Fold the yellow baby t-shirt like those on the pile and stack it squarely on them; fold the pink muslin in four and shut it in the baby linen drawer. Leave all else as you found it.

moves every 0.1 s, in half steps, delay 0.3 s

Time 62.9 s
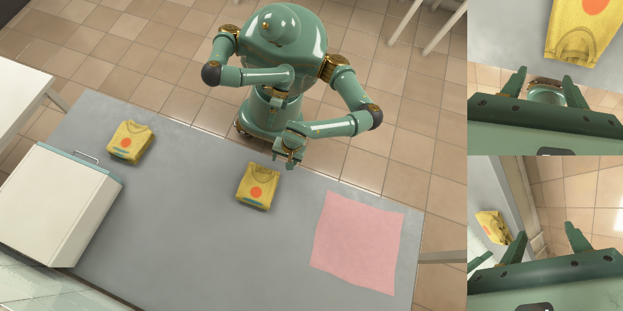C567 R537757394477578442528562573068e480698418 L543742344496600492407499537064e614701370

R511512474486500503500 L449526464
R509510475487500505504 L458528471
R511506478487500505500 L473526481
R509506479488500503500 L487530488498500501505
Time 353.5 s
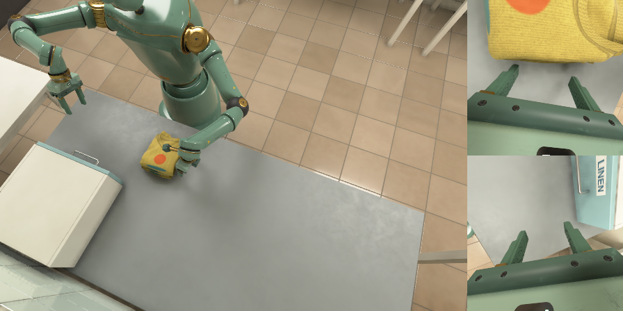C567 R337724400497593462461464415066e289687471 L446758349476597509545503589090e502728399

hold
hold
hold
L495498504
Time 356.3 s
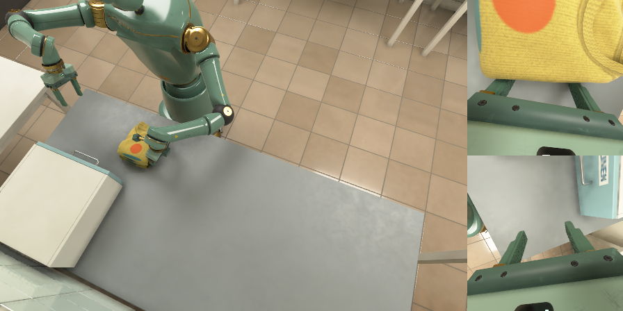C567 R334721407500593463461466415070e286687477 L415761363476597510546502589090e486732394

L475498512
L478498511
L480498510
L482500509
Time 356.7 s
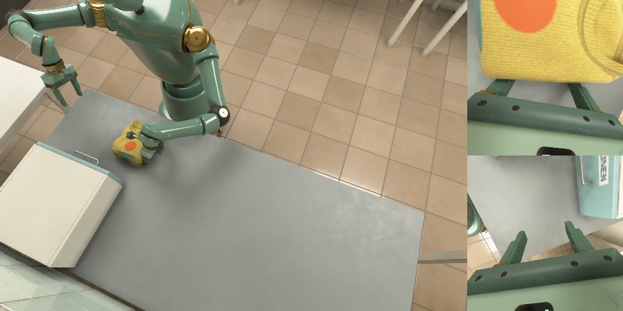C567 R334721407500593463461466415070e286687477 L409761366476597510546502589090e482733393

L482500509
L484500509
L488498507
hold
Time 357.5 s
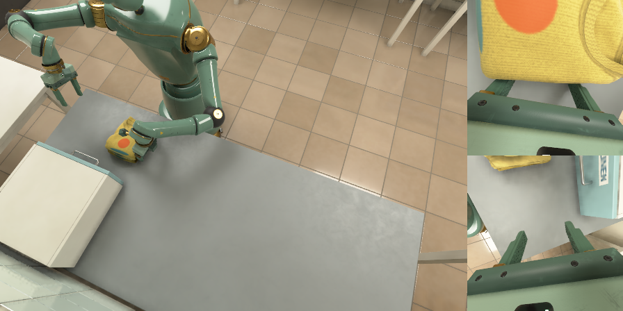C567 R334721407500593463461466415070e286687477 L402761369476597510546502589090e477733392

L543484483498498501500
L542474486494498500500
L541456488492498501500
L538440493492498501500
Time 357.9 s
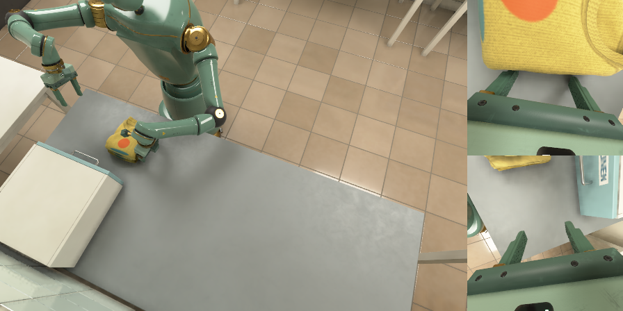C567 R334721407500593463461466415070e286687477 L405761367476597510546502589090e480733393

L539430495490496502500
L538428498490496502500
L537432500487496501500
L537436500486494501500
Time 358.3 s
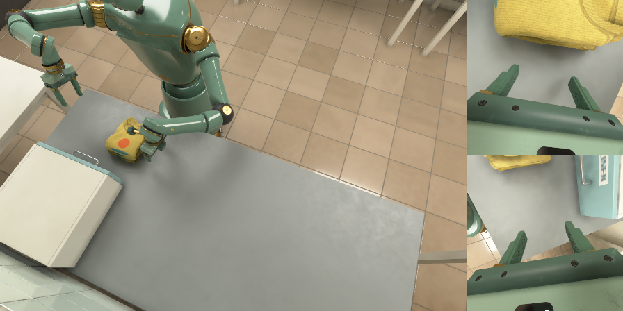C567 R334721407500593463461466415070e286687477 L414752365475597505544507589090e487727393

L536440503486494501500e531472507
L534444504486494501500
L530450505486494501500
L526456507487494501500
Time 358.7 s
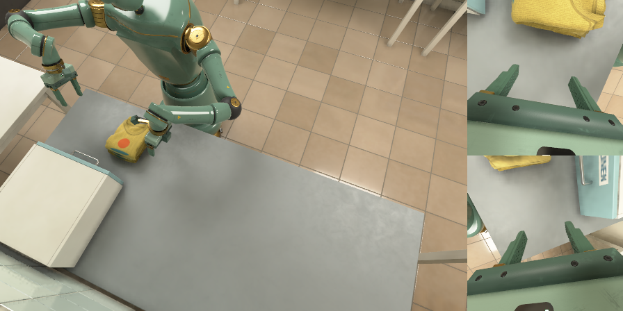C567 R334721407500593463461466415070e286687477 L422738364474596494540517590090e496719394

L522464506491496499500
L515472505494498500500
L508484503
L503494503498500501500
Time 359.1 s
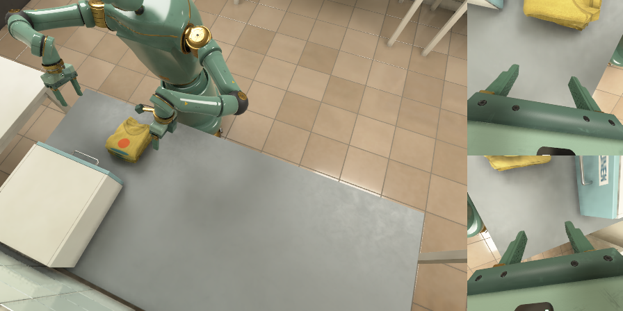C567 R334721407500593463461466415070e286687477 L428727365473595483536527589090e502713396

hold
hold
hold
hold
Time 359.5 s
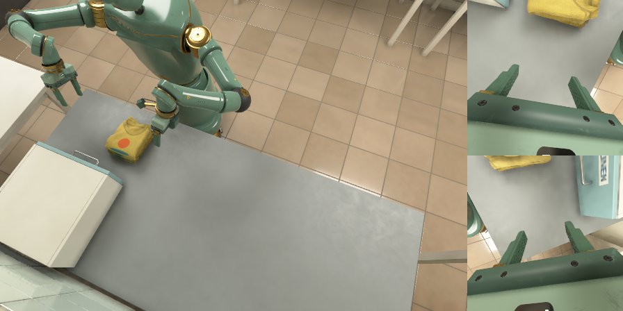C567 R334721407500593463461466415070e286687477 L430723366473594480535529589090e503711397

hold
hold
hold
hold
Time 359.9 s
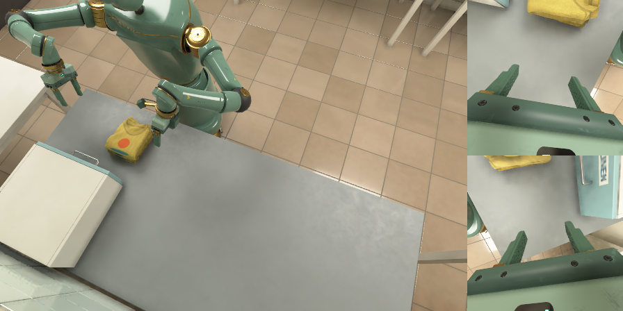C567 R334721407500593463461466415070e286687477 L430723366473594480535529589090e504711397

hold
hold
hold
hold
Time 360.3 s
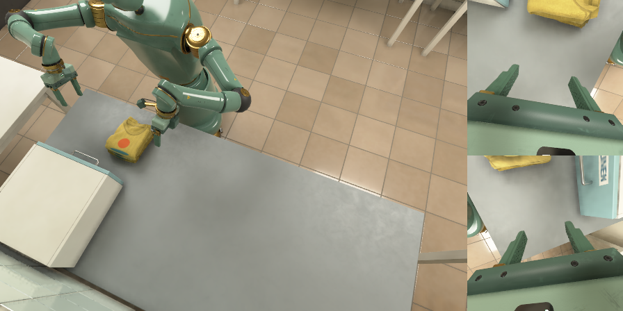C567 R334721407500593463461466415070e286687477 L430723366473594480535529589090e504711397

done
